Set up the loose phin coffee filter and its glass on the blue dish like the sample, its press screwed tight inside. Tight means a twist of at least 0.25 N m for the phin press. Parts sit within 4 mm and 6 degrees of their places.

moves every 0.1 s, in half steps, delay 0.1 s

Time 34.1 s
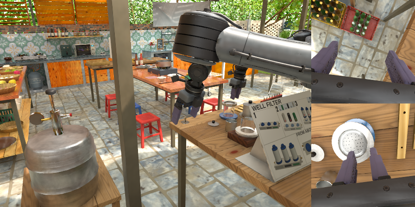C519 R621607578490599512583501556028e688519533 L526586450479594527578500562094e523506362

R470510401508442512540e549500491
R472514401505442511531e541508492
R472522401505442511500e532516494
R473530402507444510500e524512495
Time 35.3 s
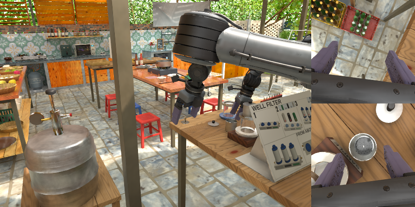C519 R607619532466594502506500600077e699524532 L526586450479594527578500562094e523506362

R501500502500500500500
R496508502
R492524502
R487536501
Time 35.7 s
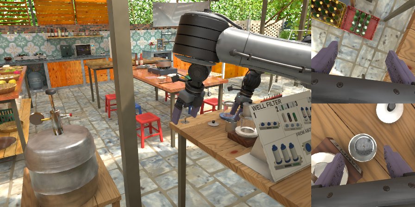C519 R606620532466594502505500600077e698524532 L526586450479594527578500562094e523506362

R487538500
R487538500
R487540501
R487538501500498500500
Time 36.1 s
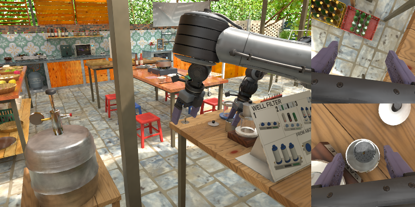C519 R603629532466594502505500600077e693526533 L526586450479594526578500562094e523506362

R487534501
R491524500
hold
hold
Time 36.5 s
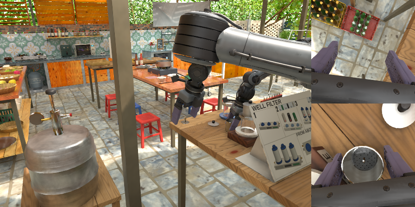C519 R601635532466594501504500600077e688529534 L526586450479594526578500562094e523506362

R501500502500500500476
hold
hold
hold
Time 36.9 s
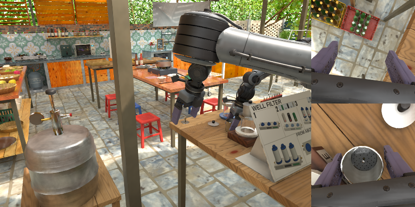C519 R601635532466594501504500600077e688529534 L526586450479594527578500562094e523506362

hold
hold
R500498500
R500488500
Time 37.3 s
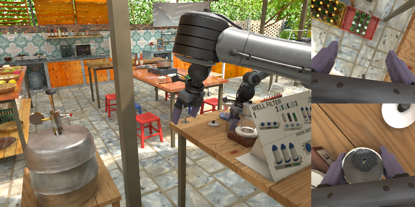C519 R601635532466594501504500600062e688529534 L526586450479594526578500562094e523506362

R500474500e504484500
R500458500
R500448500
R500456500
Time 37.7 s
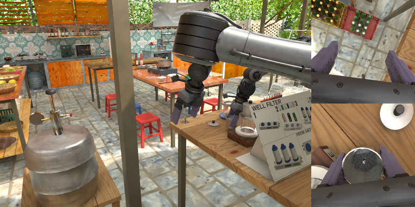C519 R601628532466594502504500600062e689526534 L526586450479594527578500562094e523506362

R500470500
R499486498
hold
hold
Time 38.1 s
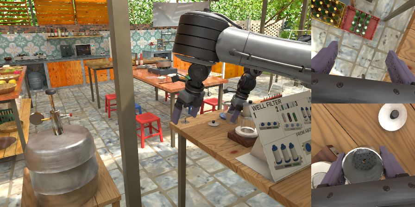C519 R601623532466594501504500600062e692524533 L526586450479594527578500562094e523506362

hold
R502488519500514500500
R505476540500530500500
R510462559500544500500
R512454574500554500500
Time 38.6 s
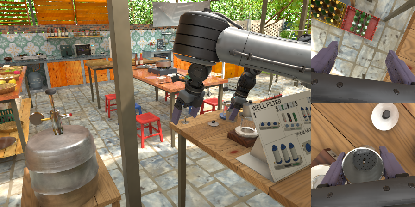C519 R602620536466594505515500599062e693524533 L526586450479594526578500562094e523506362

R511448581500560500500
R512446583502560499500e489480501
R512450585502560499500e483476501
R515460586500560500500
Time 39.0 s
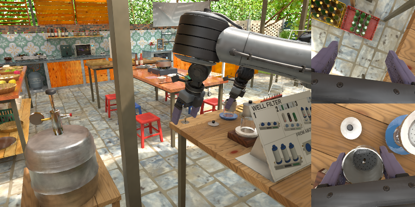C519 R604609553471594519556500583062e694521533 L526586450479594527578500562094e523506362

R519474586499558498500
R523488580501556497500
R523498564502546499500
R517504547502534499500
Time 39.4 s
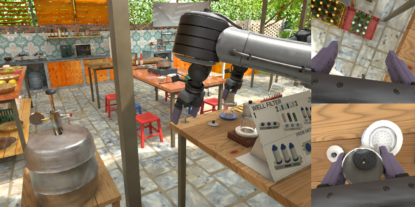C519 R609603572483594529587500550062e689518533 L526586450479594527578500562094e523506362

R512504525500518500500
hold
R500500500
hold
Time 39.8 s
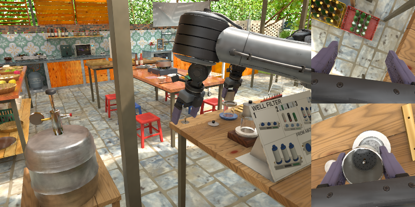C519 R611603579488594532594500535062e686518534 L526586450479594527578500562094e523506362

hold
hold
R504502509
R509506516
R513508518
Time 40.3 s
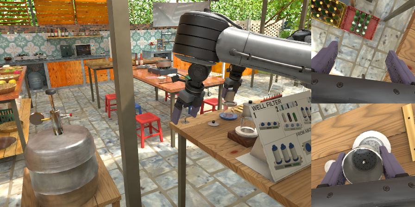C519 R611603579488594532593500536062e686519534 L526586450479594526578500562094e523506362

R512508517
R508510514
R504512509
R502514504
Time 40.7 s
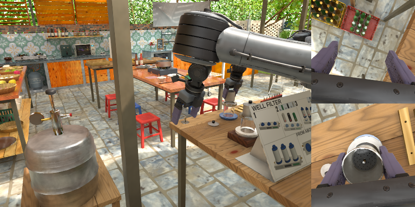C519 R614606583488594532593500536062e687520534 L526586450479594527578500562094e523506362

R501516502
R501516502
R500514500
R500510500
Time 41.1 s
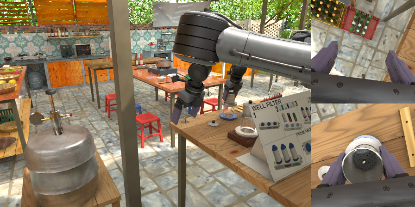C519 R614609583488594532593500536062e687521534 L526586450479594526578500562094e523506362

R500510500
hold
hold
hold
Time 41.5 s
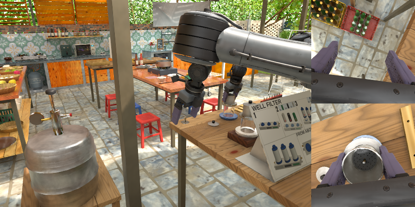C519 R614611584488594532593500536062e686522534 L526586450479594526578500562094e523506362

R500500500500500500517
hold
hold
hold
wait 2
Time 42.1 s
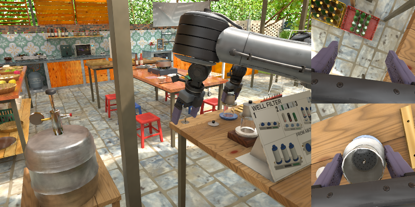C519 R614611584488594532593500536079e686522534 L526586450479594526578500562094e523506362

R502486495 L500494509500500500484
R505462487e516482497 L496486526500502500500
R509438481500502500500e520472495 L494476549500506500500
R512424477 L490464570500508500500
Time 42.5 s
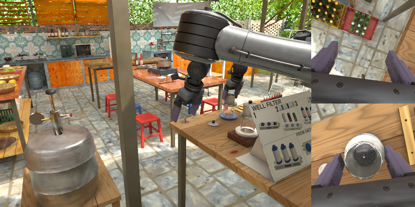C519 R615605581488594532593500536079e688520534 L525584454479594527579500561094e524505364

R518434483498512501460 L489456582500508500500e527466564
R530460497492532502460 L488454585500508500500e535454567
R541486512486550504460 L488460574503506501500
R547504525483560506500 L491470557503506501500
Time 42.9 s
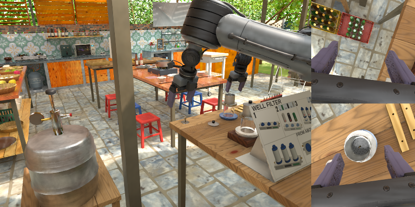C519 R620594579492595530598503519079e692516532 L523575471481594528583500556093e529499378

R551510534483566506460 L496482535
R552502542483566506500
R552494547483566506500e478488501 L499498503
R553490544483566506500e476480500
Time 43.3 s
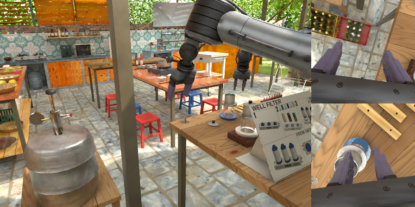C519 R631594587499598519595507469039e691517533 L522571478481594529584500555078e533497385

R553484539483566506500e471480500
R554486530483566506500
R546490523486560504500
R538494516488550503500
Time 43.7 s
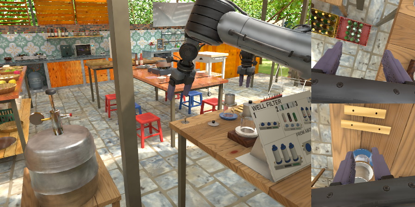C519 R643592595501600506567504426034e685513533 L522571478481594529584500555078e533497385

R524494509490534502500
R512496503496516500500
hold
hold
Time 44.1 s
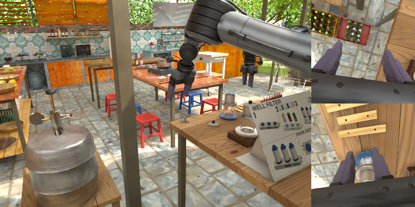C519 R647590597500600500550500413034e681513533 L522571478481594529584500555078e533497385

hold
hold
hold
L499500498
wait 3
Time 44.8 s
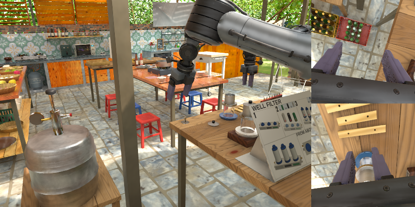C519 R647591597500600500550500414034e681513533 L522571477481594529584500555078e533497384

B501503504
B506509516
B512517533
B517524548
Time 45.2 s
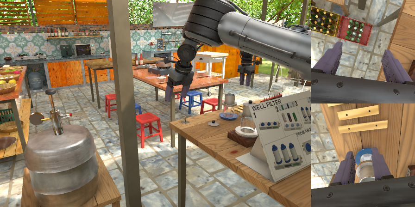C519 R639590596501600500553500415034e677513533 L518572473480594528582500557078e531497382

R490502498 B521530559
B523534565
B523535565
B521532561
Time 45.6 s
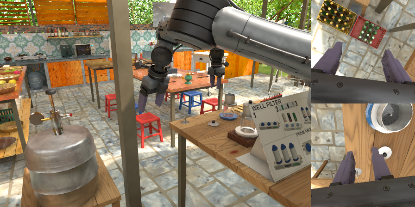C519 R585591584500600500568500426034e638514530 L489571441475594524570500571078e521497356

B518527552
B513520539
B508511523
hold
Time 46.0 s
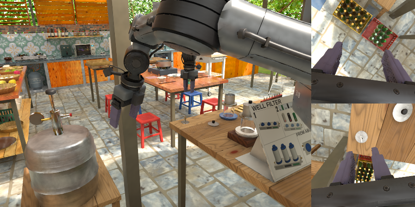C519 R546591568500600500578500437034e602513521 L471571411472594520559500581078e515497330

hold
hold
hold
hold
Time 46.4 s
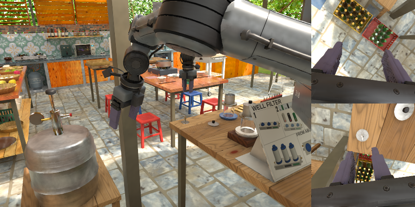C519 R546591568500600500578500437034e600514521 L472571412472594520559500581078e515497328

hold
hold
hold
hold
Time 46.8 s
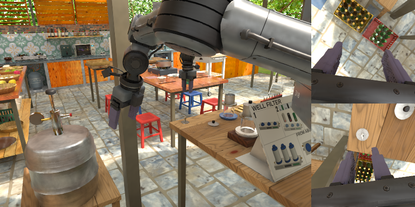C519 R545591568500600500578500437034e600514520 L471571411472594520559500581078e515497328

R497520499
R497544497
R494568496500498500500
R491582495
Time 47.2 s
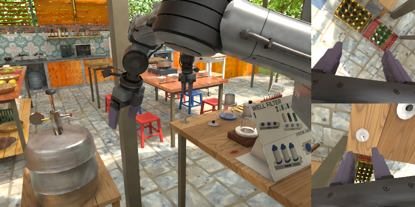C519 R545597568500600500578500438034e599516521 L471571411472594520559500581078e515497328

R490588493
R491584495
R492568497498498501500
R495548498
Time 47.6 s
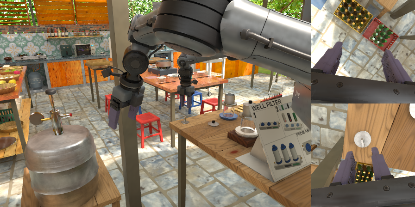C519 R543616566501600500579499438034e596524520 L471571411472594520559500581078e515497328

R497526499
hold
hold
hold
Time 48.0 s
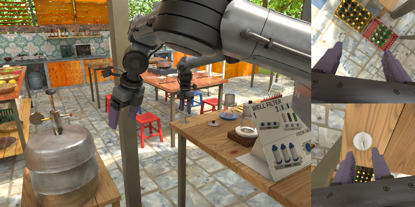C519 R542621566500600499579499439034e594528519 L471571411472594520559500581078e515497328

hold
R500518500
R498536501501498502500
R500544500
R500544500502498499500
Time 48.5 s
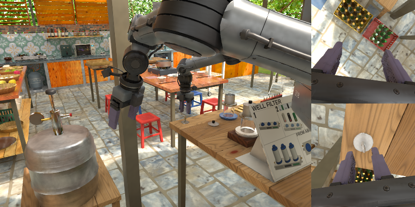C519 R542625566500600500579500439034e594530519 L471571411472594520559500581078e515497328

R500540500502498499500
R498534501500498500500
R501520502
hold
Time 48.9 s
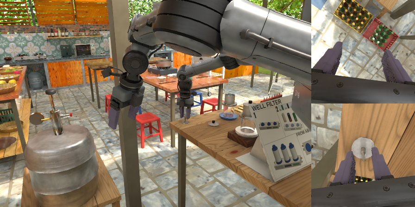C519 R542634566500600500580500440034e591535517 L471571411472594520559500581078e515497328

hold
R500500500500500500466
hold
hold
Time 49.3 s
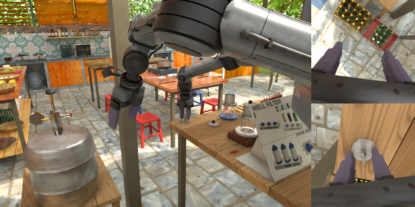C519 R542634566500600500580500441034e591536517 L471571411472594520559500581078e515497328

hold
hold
hold
R500498500
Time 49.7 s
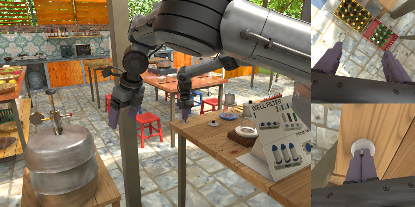C519 R542635566500600500580500441005e591536517 L471571411472594520559500581078e515497328

R500488500
R500474500
R501458502
R498448501
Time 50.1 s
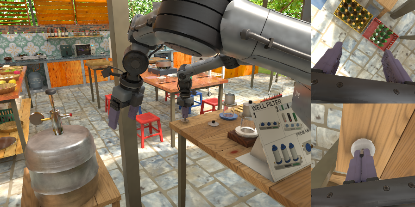C519 R542631566500600500580500441005e592534518 L471571411472594520559500581078e515497328

R500456500e510468507
R500470500
R499486498
hold
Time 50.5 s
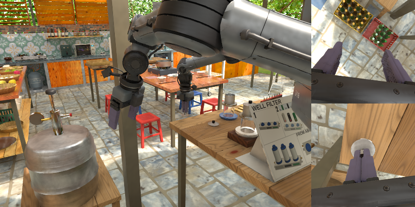C519 R542622566500600500580500441005e594528519 L471571411472594520559500581078e515497328

R500500500
hold
R500498496500496500500 L496500502501500502500
R495490476501486502500 L480500505508504507500
R491478451500474500500 L462502509517510514500
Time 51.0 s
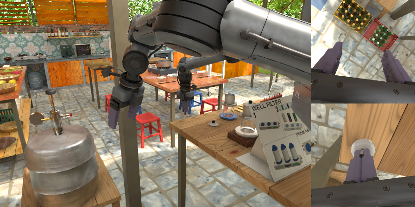C519 R542622565500600500582500443005e595527520 L470571412471593521559500581078e515497328

R489468428500462500500 L450506516523514520500
R486462412500452500500 L443508528527516525500
R486460407500450500500 L448518544532518527500
R486460407497450499500 L455524556533518529500
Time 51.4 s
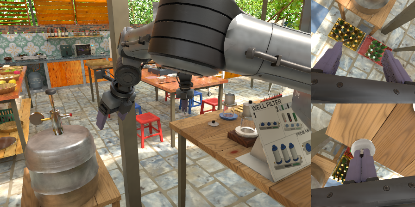C519 R539614549499600501596501471005e604522523 L459573417460582541568496573078e513503320

R485460406497450499500 L467534572530516528500
R483458406499450498500e501472497 L480540591530516528500
R484458408499448498500 L495540604532516527500
R484460408499448498500 L503536607533516529500e496570544
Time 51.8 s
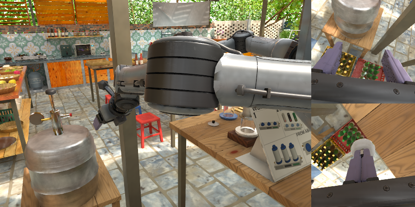C519 R536605528500600501600500510005e606517523 L453581434452561563578495563078e510516320

R483460406500450500500e482464489 L511530605533518529500
R483458406498450501500e478458486 L514524603532518527500
R486460407497450499500 L514516588526514523500
R486462407499450498500e467464480 L514512568519510518500
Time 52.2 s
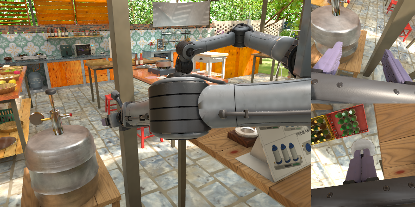C519 R532596507499600501588500547005e603510521 L455587456452535580586498552078e510532332

R483460406500450500500e463452473 L509506538511506510500
R483458406500450500500e462456471
R483458406499450498500e462460469 L500498500503500501500
R483460406497450499500e459448459
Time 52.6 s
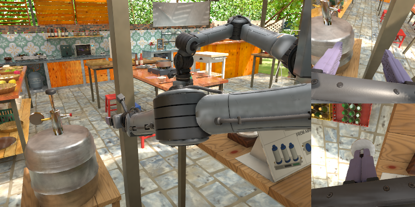C519 R529587486500600501564499577005e595501515 L456588463453526584587500549078e512539339

R483460406498450501500e462448456
R485458406500448500500e462458456
R485460406500448500500e459464453
R483460406499450498500e460464450 L500500500
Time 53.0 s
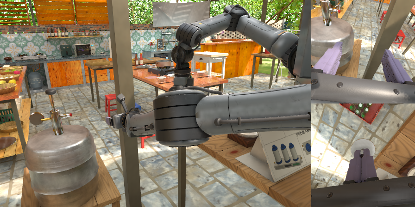C519 R526578465500600501529499596005e586490506 L457588463453526584587500549078e512539339

R484458408499450498500e462466447
R484458408498450501500e467464443
R484460408498450501500e475448430
R484460408500450500500e477448425
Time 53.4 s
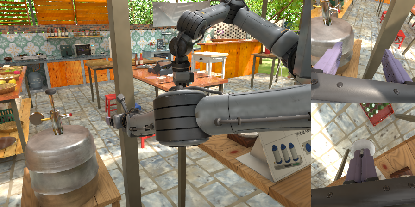C519 R522569445500600500490500600005e578482494 L457588463453526584587500549078e512539339

R484460408500450500500e476462428
R484460408500450500500
R487466420500458500500
R491472438498468501500
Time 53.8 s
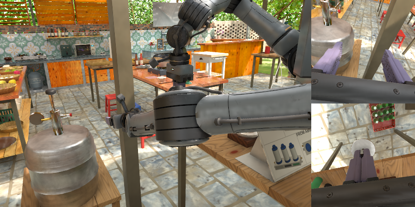C519 R519560424500600501453499589005e572473477 L457588463453526584587500549078e512539339

R494484468498482501500
R498496490500494500500
hold
hold
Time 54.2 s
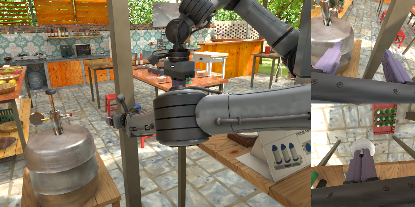C519 R518557418500600500443499582005e571470470 L457588463453526584587500549078e512539339

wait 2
B500499497
B499497490
B497494480
B496491470
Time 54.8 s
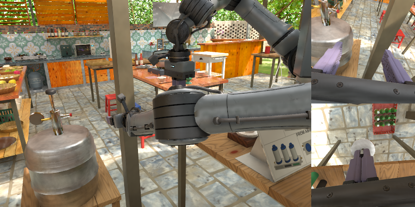C519 R518557420499600500445499583005e572470471 L458588466454526585588500548078e511539341

B495489460
B494486451
B492484442
B491482436
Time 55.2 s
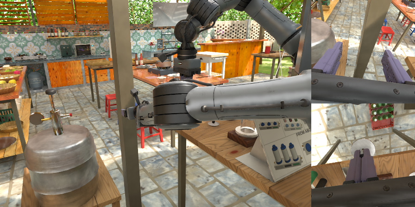C519 R527557436499600500455499589005e587470481 L473588488464526590593500537078e511539358

B490481431
B489481427
B488480424
B489479422
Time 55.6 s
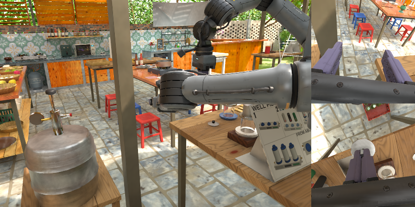C519 R548557461499600500475499597005e616471492 L506588524484526595599500516078e516539388

B489479422
B490479425
B490480428
B491481432
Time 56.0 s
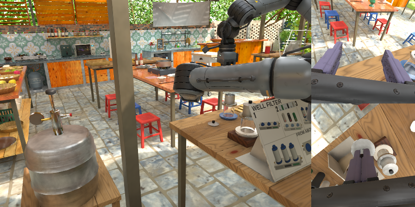C519 R577557483500600501499499600005e650471497 L551588554507526596600500493078e528539420

B492482437
B493484445
B494487453
B495490462
